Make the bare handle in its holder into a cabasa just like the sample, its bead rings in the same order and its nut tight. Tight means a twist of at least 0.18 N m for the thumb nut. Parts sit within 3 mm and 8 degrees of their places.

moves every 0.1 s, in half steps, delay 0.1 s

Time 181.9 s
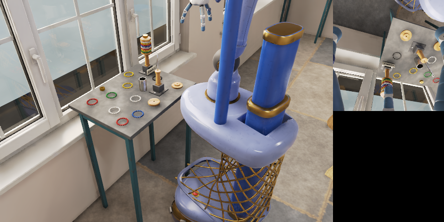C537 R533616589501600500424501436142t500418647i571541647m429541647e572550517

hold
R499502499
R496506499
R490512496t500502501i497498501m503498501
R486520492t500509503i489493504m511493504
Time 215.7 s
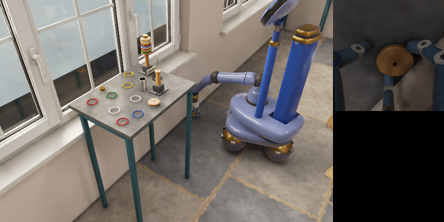C537 R552893766500600499419500559064t500461647i535520647m465521647e587771722

R501500499m503500500
R503500497m503499499
R504500496i497499500m503498499
R508500494
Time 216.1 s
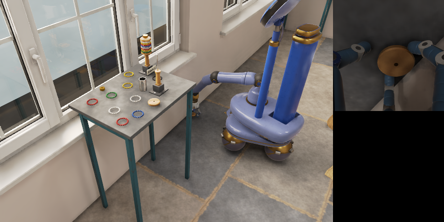C537 R552893765500600499419500559064t500461647i535521647m466522647e587771722

R511498491m503498499
R511500491i496498499m503498499
R513500490e493492493
R514500491
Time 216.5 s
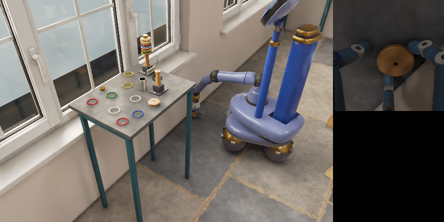C537 R555894763500600499419500559063t500461647i535521647m466520646e586768722

R514500491i496498500
R514500491m504499500
R514498489
R514498489
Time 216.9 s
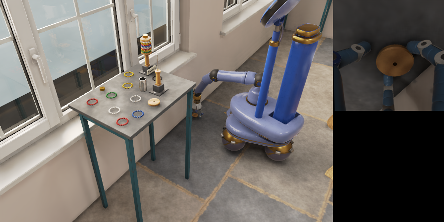C537 R558893761500600499419500559063t500461647i535520647m465519646e586765721

R513498490i495499499
R513500490
R511500491
R510498493
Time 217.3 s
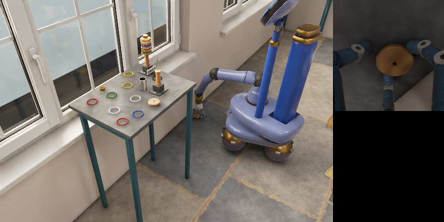C537 R561893759500600500419500559062t500461647i534519647m465519647e585763722

R507498496m505499499
R506500497
hold
hold
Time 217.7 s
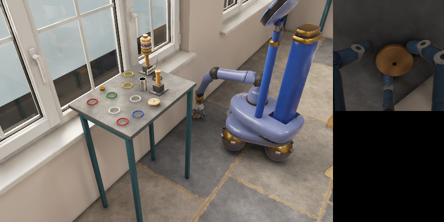C537 R562893758500600499419500559062t500461647i534519647m466519647e585762722

Rt500498500i496501499m504500499
Rt500493500i502504499m498504499
Rt500492500i504505499m496505499
Ri505505500m496505500
